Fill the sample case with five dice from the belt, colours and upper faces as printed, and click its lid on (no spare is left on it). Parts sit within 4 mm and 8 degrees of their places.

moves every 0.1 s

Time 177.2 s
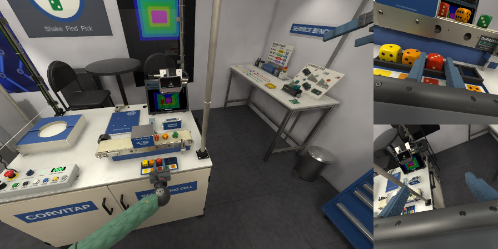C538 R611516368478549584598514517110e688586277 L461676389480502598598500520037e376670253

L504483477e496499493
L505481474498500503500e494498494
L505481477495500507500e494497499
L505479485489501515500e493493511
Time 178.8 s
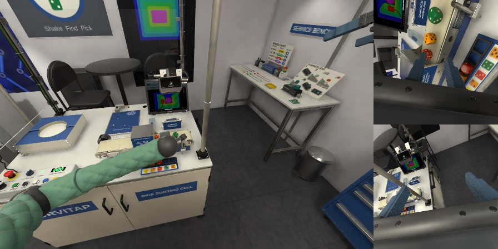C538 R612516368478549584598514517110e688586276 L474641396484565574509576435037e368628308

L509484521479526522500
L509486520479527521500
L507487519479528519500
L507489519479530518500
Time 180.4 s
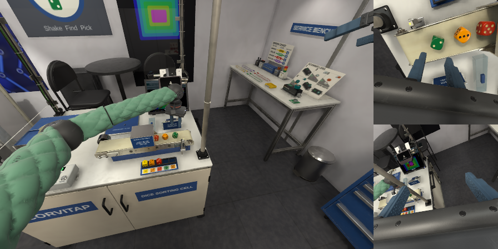C539 R611516367478549584598514517110e688586275 L486640425497600495406499533037e393586343

L497514497
L498508497500501500500
L499503498
hold
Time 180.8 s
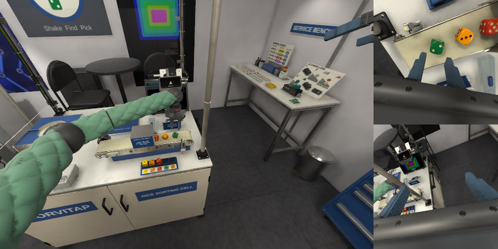C539 R611516367478549584598514517110e688586276 L486644425498600493407501537037e393588342

hold
hold
hold
hold
L498497498
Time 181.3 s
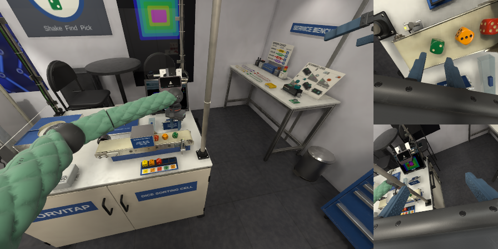C539 R611516367478549584598514517110e688586275 L486645425498600493407500537037e393588342

hold
hold
hold
L499505498500500500505
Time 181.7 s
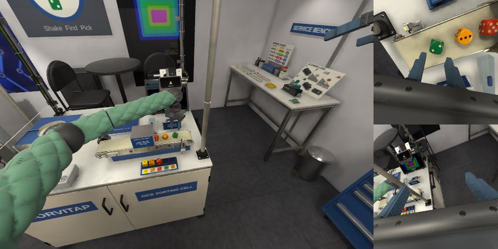C539 R611516367478549584598514517110e688586276 L486644425498600493407500537037e393588342

L499512498
L499518497
L500519497
L499517496
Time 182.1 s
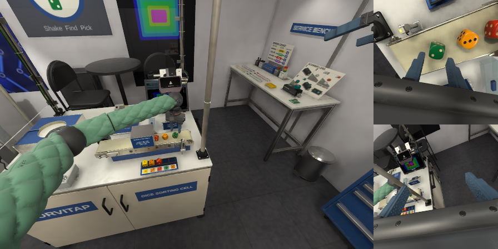C539 R611516367478549584598514517110e688586276 L486651425498600493407500537042e393592341

L499513496
L499508497
L500505498
hold
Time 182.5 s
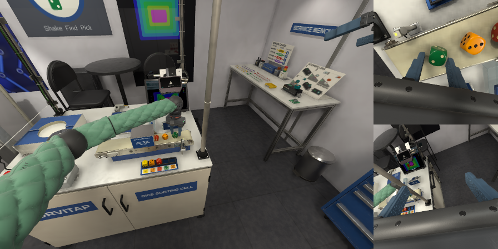C539 R611516367478549584598514517110e688586276 L486656424498600493407500537042e394594341

hold
hold
L499499499500500500460
L499499499500500500460
L499498498500500500460
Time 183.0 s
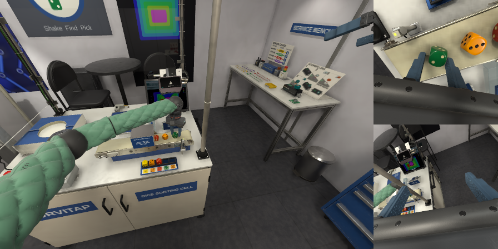C539 R611516367478549584598514517110e688586276 L486656424498600493407500537030e394594341

L499498498500500500470
hold
hold
L499495499501500500500
L499488498
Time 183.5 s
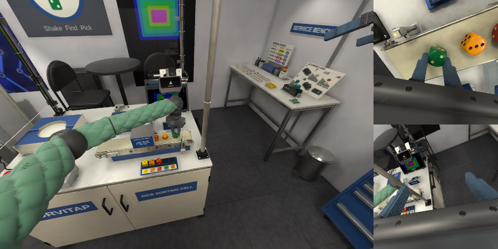C539 R611516367478549584598514517110e688586275 L486656424498600493407500537029e394594341

L498483496507498501500
L496481492516494503500
L493483486525491504500
L488486480532489503500
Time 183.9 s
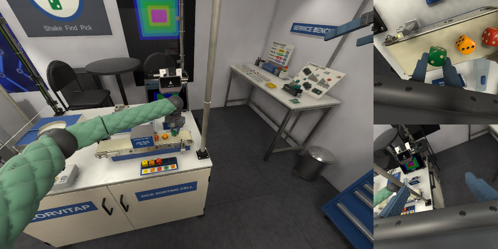C539 R611516367478549584598514517110e688586275 L484649421493599514405489529029e385591338

L485493475535489502500
L485499473535489501500
L487504471536490500500
L489508469537491499500
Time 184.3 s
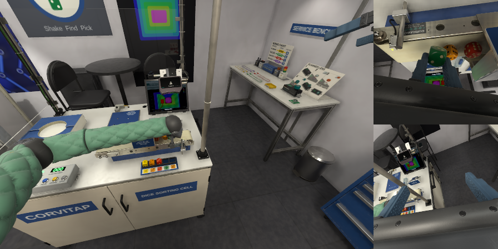C538 R611516367478549584598514517110e688586276 L479648411486579560402480505029e370596328

L488512468537492497500
L487516469536493496500
L487520470535494495500
L489525472534496495500e500540476
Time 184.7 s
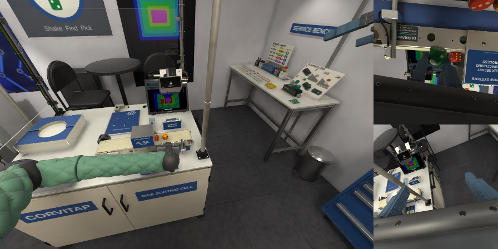C538 R612516367478549584598514517110e688586276 L474655398482541590402489485029e363611317

L492529475531497496500e505538480
L495529484524499497500
L497524492515500498500
L498516497
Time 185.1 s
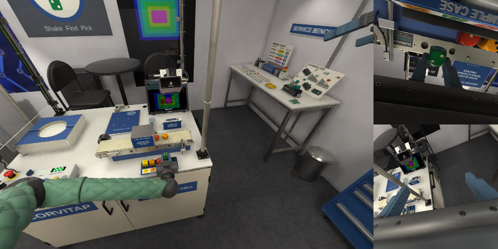C538 R612516368478549584598514517110e688586276 L472666392482508598402500482029e365623309

L499510498
L499504499
hold
hold
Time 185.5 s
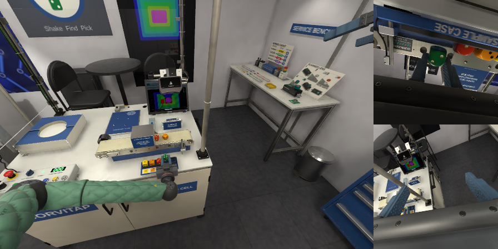C538 R612516368478549584598514517110e688586276 L471669391482507598402500482029e365625309

hold
hold
L500499499
hold
hold
L499499499
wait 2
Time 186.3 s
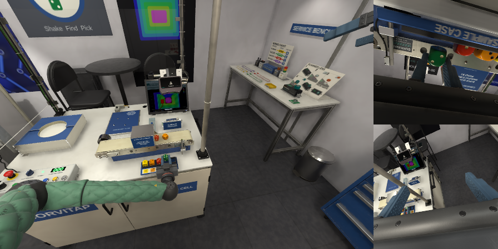C538 R612516368478549584598514517110e688586276 L472669391482507598402500482029e365625309

L499500500
L499503500
L499504500
L499504500
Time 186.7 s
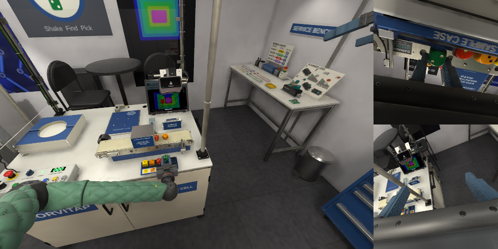C538 R612516368478549584598514517110e688586276 L471671392482507598402500482029e366626309

L499503500
L499504501
L499503501
L499503500
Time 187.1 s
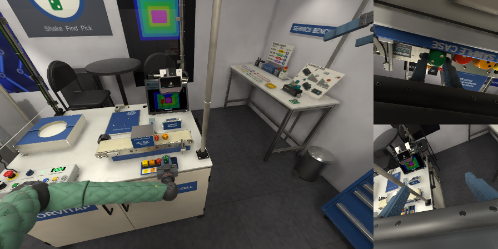C538 R612516368478549584598514517110e688586276 L471673393482507598402500482029e366626308

L498504499
L498505499
L498504499e505501503
L499505499e505501504
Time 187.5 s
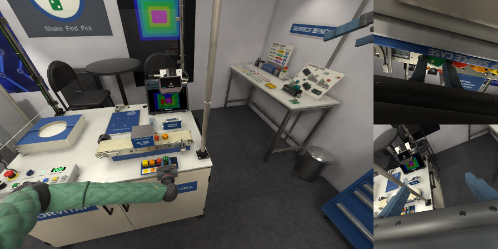C538 R612516368478549584598514517110e688586276 L471675393482507598402500481029e367627308

L500506499
hold
L500499499
hold
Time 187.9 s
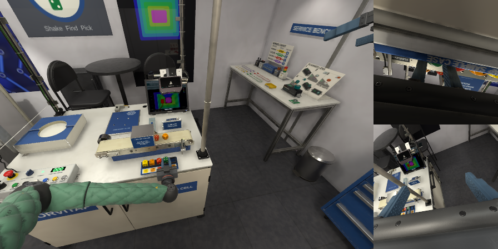C538 R612516368478549584598514517110e688586276 L471676393481507598402500481029e367627308

hold
L500499499500500500514
L500499499500500500508
hold
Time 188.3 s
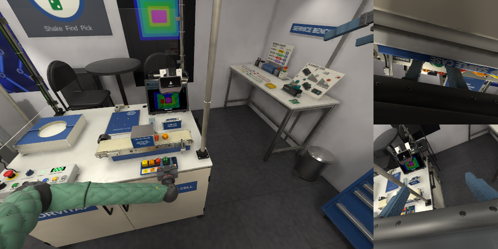C538 R612516368478549584598514517110e688586276 L471676393481507598402500481043e367627309

hold
hold
hold
L499497497
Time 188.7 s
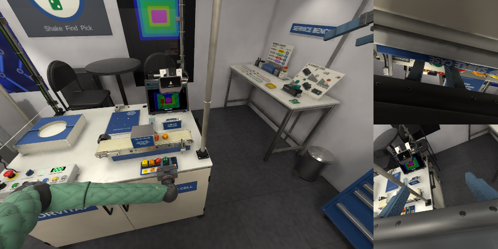C538 R611516368478549584598514517110e688585276 L471676393481507598402500481037e367627308

L500493492
L501488486
L504482478
L506478474499499499500
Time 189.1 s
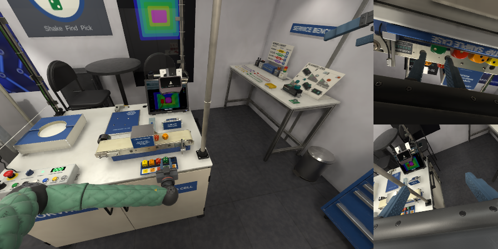C538 R612516368478549584598514517110e688586276 L472671386481508598402500481037e366627307

L505475476495498496500e498497500
L504473485490497493500e498494502
L504466499483494488500e501493506
L504460511478491484500e506492511
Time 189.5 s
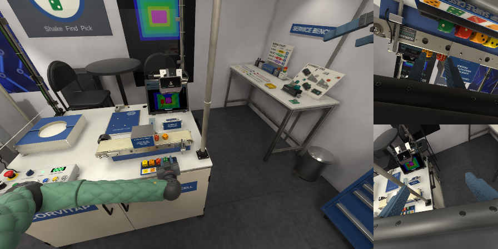C538 R612516368478549584598514517110e688586276 L474659383477529593404509474037e364625308

L503459521476489483500e511491517
L502461528475488483500
L502466533474486484500
L501473535474485485500
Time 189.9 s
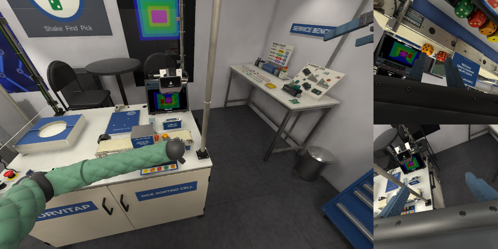C538 R612516368478549584598514517110e688586276 L475644395473566570414517451037e370622315

L501478537474484485500
L500482538474483486500
L498489537474482488500e540492528
L497498531477483491500e530479528
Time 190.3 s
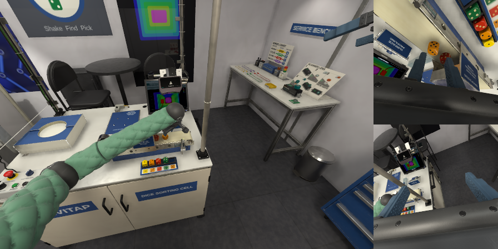C539 R611516367478549584598514517110e688586276 L475639411475591533433508426037e384620325

L495507522483487493500e517475523
L494514513490492496500e507481514
L494515505496496498500e502489507
L496508500e500492504
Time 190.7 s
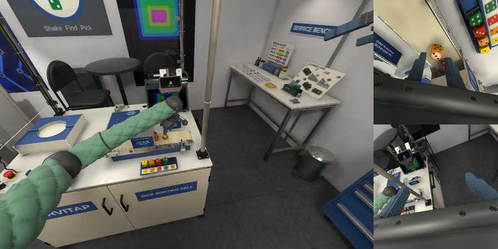C539 R611516367478549584598514517110e688585275 L473644417477596518441501419037e387612330

L497503498500500500500
L499500499
hold
hold
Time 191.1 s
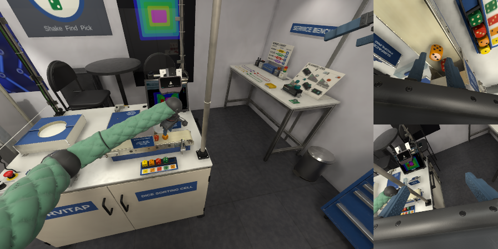C539 R611516367478549584598514517110e688586276 L473645417476596517441500419037e386611331

L497506499500501500505
L495514500
L494518501
L494518502
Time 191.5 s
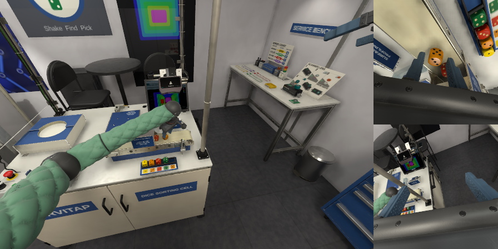C539 R611516367478549584598514517110e688586276 L472651417476596517441500419042e386613330

L495517502
L496514501
L498509500
L499505499
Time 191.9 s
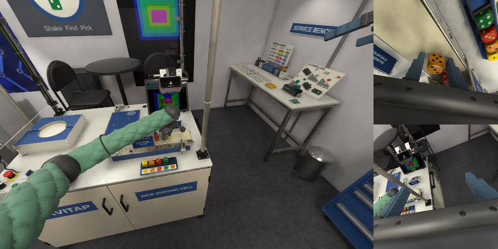C539 R611516367478549584598514517110e688586276 L470657418477596517441500419042e386615328

L499501499
L499499499
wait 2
L499499499500500500460
L499499499500500500460
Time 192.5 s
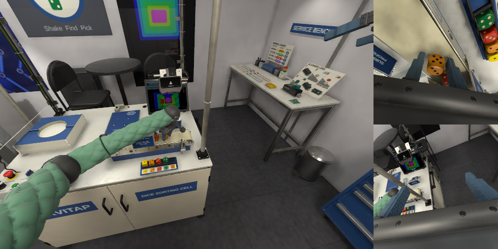C539 R611516367478549584598514517110e688586276 L470658419477596517441500419042e386615328

L500498498500500500460
L500498498501500500490
L499494499501499500490
L499487499501499499490
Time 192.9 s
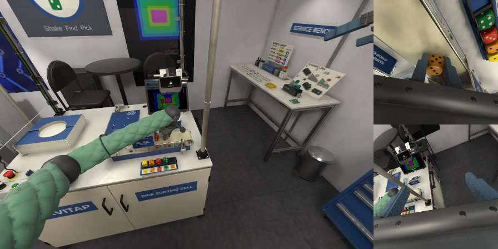C539 R611516367478549584598514517110e688586276 L470657418476595518441501419029e386615328

L499483498504494498500
L499486497511486497500
L500490496517478495500
L501490495521472493500
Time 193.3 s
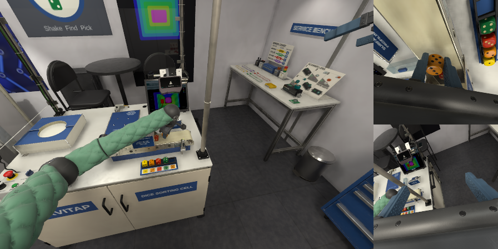C539 R611516367478549584598514517110e688586276 L471652418477593527458515411029e384617326

L501490494524470490500
L502492491525469487500
L504495489525471485500
L506496488525472484500
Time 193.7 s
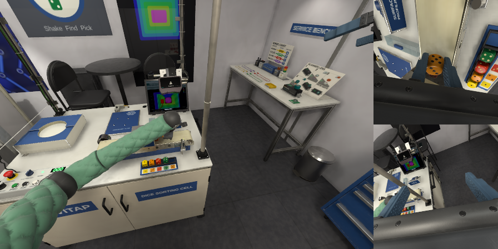C539 R611516367478549584598514517110e688586276 L472649415476584548504550414029e383629318

L506498486525472482500
L505500485524474480500
L505503484525476478500
L506505483525477477500
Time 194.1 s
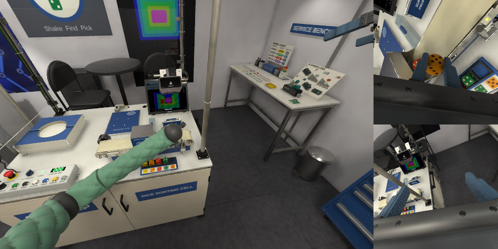C539 R611516367478549584598514517110e688586276 L474649409477571567550567446029e386645306

L507508482525478475500
L507510482524480474500e516540459
L507513481524482473500e516538455
L508516479524484471500e519539449
